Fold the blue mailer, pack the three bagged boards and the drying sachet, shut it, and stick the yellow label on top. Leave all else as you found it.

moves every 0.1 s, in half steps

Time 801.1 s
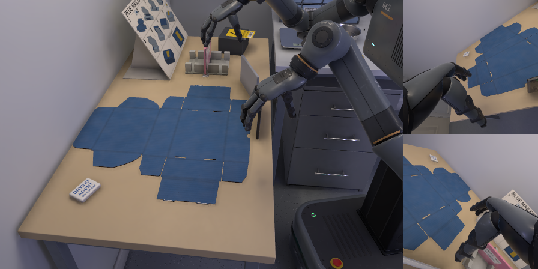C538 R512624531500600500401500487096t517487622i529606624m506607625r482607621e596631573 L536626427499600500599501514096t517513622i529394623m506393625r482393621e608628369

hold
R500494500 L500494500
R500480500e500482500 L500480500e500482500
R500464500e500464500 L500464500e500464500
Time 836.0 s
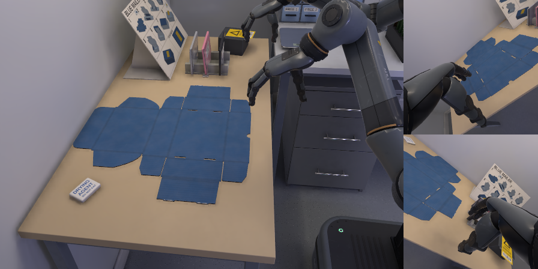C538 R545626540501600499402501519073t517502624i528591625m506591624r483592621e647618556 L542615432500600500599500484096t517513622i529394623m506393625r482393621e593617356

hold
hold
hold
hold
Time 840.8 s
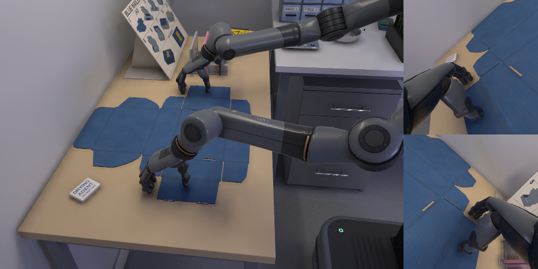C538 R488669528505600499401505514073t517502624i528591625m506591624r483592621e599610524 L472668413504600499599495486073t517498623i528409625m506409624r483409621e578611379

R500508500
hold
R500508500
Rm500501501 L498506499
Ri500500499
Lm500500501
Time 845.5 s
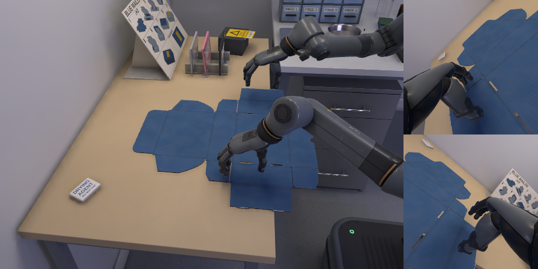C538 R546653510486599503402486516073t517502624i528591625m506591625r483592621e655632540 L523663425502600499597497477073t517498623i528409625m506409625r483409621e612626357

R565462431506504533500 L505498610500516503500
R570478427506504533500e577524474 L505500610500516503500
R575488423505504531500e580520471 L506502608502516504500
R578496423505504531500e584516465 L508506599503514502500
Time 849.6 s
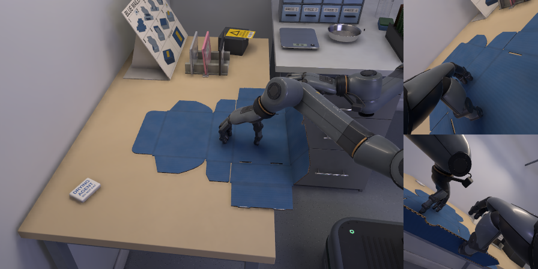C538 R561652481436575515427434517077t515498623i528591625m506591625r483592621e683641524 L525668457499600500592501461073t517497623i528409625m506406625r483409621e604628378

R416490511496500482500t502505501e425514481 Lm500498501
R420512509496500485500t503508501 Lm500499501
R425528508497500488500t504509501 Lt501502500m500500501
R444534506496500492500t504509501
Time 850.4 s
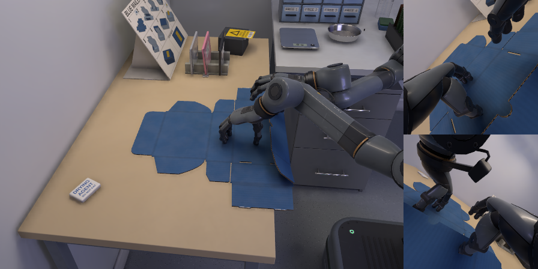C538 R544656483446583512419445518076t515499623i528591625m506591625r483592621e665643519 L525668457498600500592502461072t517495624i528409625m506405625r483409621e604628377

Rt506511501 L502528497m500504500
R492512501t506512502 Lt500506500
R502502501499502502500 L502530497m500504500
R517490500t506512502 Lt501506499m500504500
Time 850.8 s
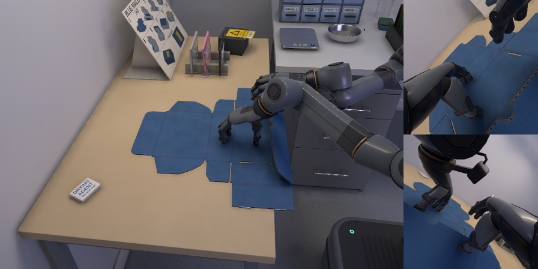C538 R545655483447584512418445518070t518505624i528591625m506591625r483592621e665643519 L524668458499600501592501461072t517497624i528409625m506408624r483409621e604628378

R542482500500500497500 Lt501506499
R566480503499498494500t502505500e550494519 L507528493m500503501
R581486511499494492500t501502499e566486535
R582494517498488489500t499500499
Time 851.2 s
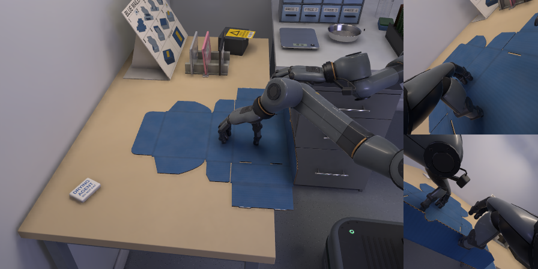C538 R560650484450586509415449516064t521511624i528591625m506591625r483592621e676642523 L524668458499600501592502461073t517498623i528409625m506408624r483409621e604628378

R564500517499486492500t497495499
R545500513499486494500t496493500
R523502506t497493500
R504502501500498497500 Lm500504501
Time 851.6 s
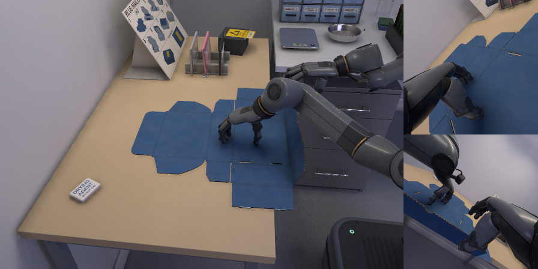C538 R569650486452588505413452509072t517503624i528591625m506591625r483592621e686637531 L524668458499600501592502461073t517498623i528409625m506408624r483409621e604628377

hold
hold
R511508515500496500500 L513516492498496496500
R527512534500492503500 L524504490498494496500
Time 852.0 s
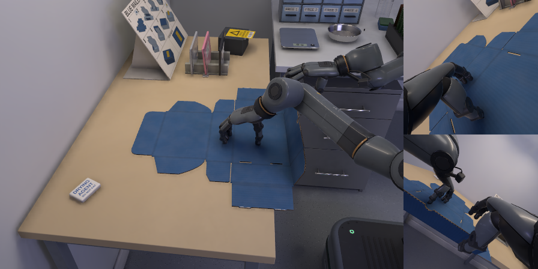C538 R570651488453588504412453507072t517502624i528591625m506591625r483592621e687636532 L526668457499600500593501462078t517501623i528409625m506406625r483409621e605628377

R545518554499486504500 L548496488t500499500m500506501
R560522568499482504500e592422554 L568492487498496499500t499497500
R566526569501482506500e596418537 L577494489t499496500m500503500
R558532564500484507500e590436501 L570502491m500498499
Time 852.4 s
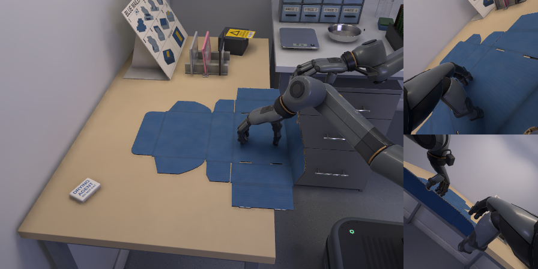C538 R583656502449586497414449496072t517502624i528591625m506591625r483592621e706621542 L540667455499600500593501464072t517499623i528409625m506412625r483409621e612632372

R536554546499490504500e568482457 L546516494m500497499
R516572526500498503500e542526424 L523524495
R499568512500502503500 L510524497
R490552503 L507528497m500500501
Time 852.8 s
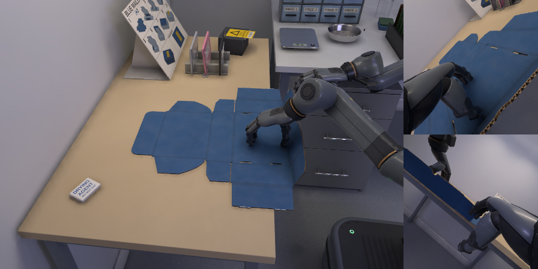C538 R586669507447585496415447494072t517502624i528591625m506591625r483592621e716623529 L544668455498600500593502464072t516497623i528409625m506408624r483409621e616634370

R477530501500504500500 L504530498
R463512503500506497500 L504530498t501502501
R449500503500508493500
R440490501499512487500
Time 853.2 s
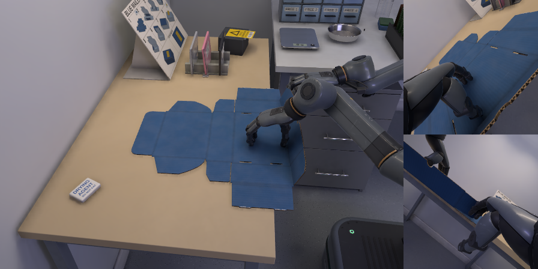C538 R578671507449586498414449499072t517502624i528591625m506591625r483592621e709627531 L544668455498600500594502465072t516497624i528409625m506408624r483409621e616634370

R437478492500514480500
R440468481500514476500 Lt501503500
R448464465499514470500
R460462449499512467500
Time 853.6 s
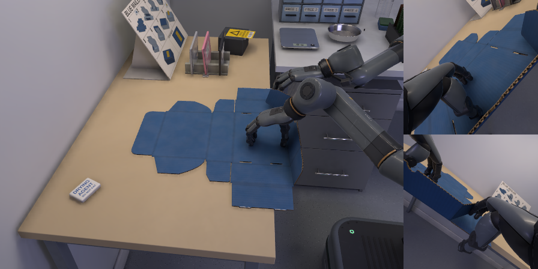C538 R567664502467594502406467509072t517502624i528590625m506591625r483592621e686629544 L544668455498600500594501465072t516497624i528409625m506408624r483409621e616634370

R472466436499506467500e395520496
R485472432497502470500 Lt502503500
R495482442497500476500 Lm500501502
R500492458499498484500i500501500
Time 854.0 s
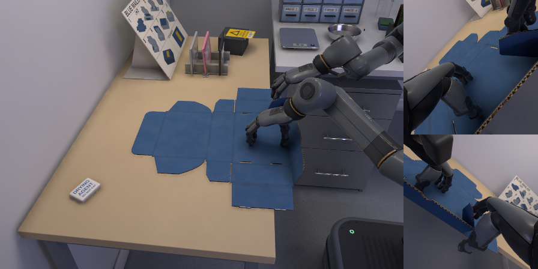C538 R565659489486599501402485511072t517502624i528591625m506591625r483592621e667633540 L544668455498600500593502465072t516497624i528409625m506409625r483409621e616634370

R501496478499498492500i500501500 Lt502504499
R497498493500500497500 Lm500500501
hold
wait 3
R496504502
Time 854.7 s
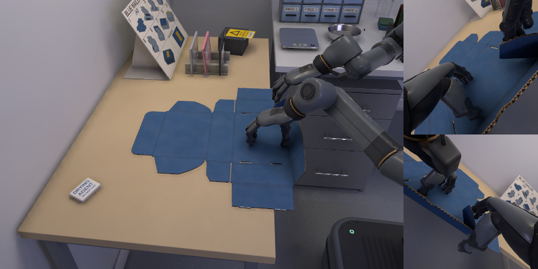C538 R565658487488599501401487511073t517502624i528592625m506591625r483592621e665634539 L544668455498600500593502464073t516498623i528409625m506409625r483409621e616634370

Lm500499501
R496504502
Ri500499500 Lt502504501
hold
hold
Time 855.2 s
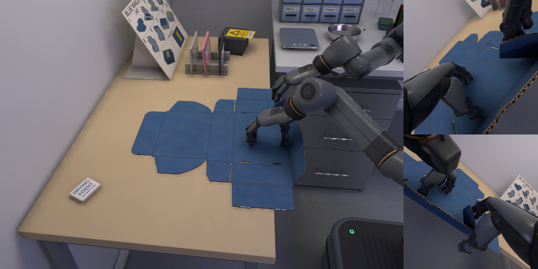C538 R565659487487599501401487511073t517502624i528592625m506591625r483592621e665634539 L544668455498600500593502464072t517497624i528409625m506409625r483409621e616634370

R487484508
R476464517 Lt501501500i500502500m500501500
R465440524 Lt501496500i500504500m500502500
R457426529500500497500 Lt501491500i500506500m500503500
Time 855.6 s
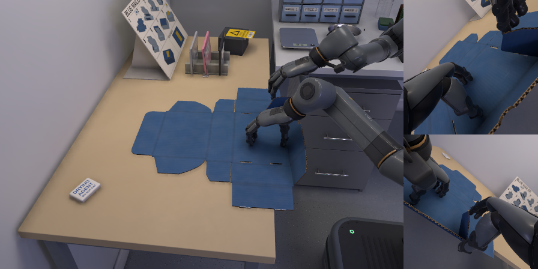C538 R561651490488599501401488511073t517502624i528591625m506591625r483592621e660633540 L544668455498600500593502464071t516497624i528410625m506409624r483409621e616634370

R439442530500500490500e425476508
R421470532498500482500 L505530496500500503500t501493500i500503500
R403492536497500476500 L506530495501500513500t501496500i500501500m500502500
R394506537497500473500 L507530493502500518500t501497500i500499500
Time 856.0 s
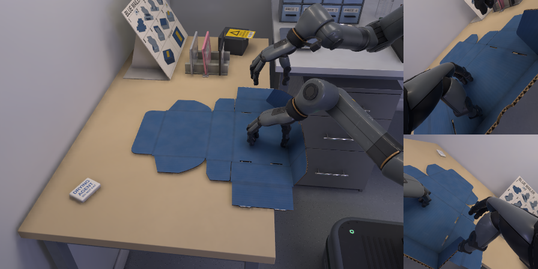C538 R549643496497600500401497511073t517502624i528591625m506591625r483592621e642627540 L545668455496600501593504464069t516496624i527412624m506408624r483409621e617634369

R392512538498500472500 L507530493502500518500t501498500
R394516537497500473500 L506530492501500516500t501499500i500499500
R399528538497500473500 L502530494t501501501m500502501
R404544537497500476500 Lt501501500i500499500m500502501
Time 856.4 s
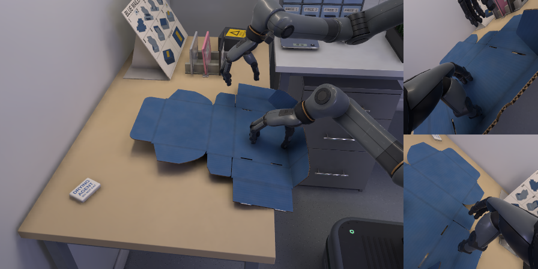C538 R525646505522598497403522511073t517502624i528591625m506591625r483592621e621616533 L546668454482598503592518464069t516494624i527411624m506407624r483409621e622636367

R419560533498500479500 L499530494498500499500t501502500
R437572529498500482500
R463574518501500488500
R490566507
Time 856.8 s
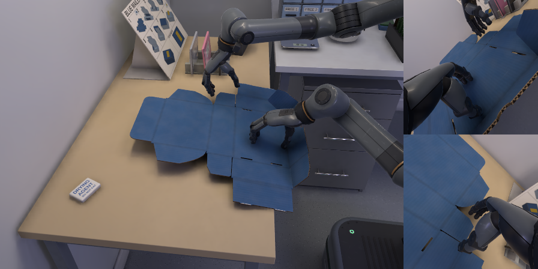C538 R513657511535593495407536510073t517502624i528591625m506591625r483592621e607606521 L546668454482598503592518464069t516495624i527411624m506407624r483409621e622636366

R516548502501500498500 Lt501502500
R531524498500500497500
R531494495
R527468490500500503500
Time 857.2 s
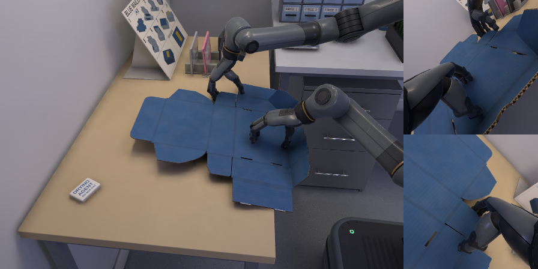C538 R518663511537593495408537510073t517502624i528593624m506591625r483592621e612611524 L546668455482598503592518464070t515495623i527410624m506408624r483409621e622636366

R519454474502500514500 Lm500501501
R512452459504500522500
R506466440503500530500i500495501e531526515
R501488430502498531500
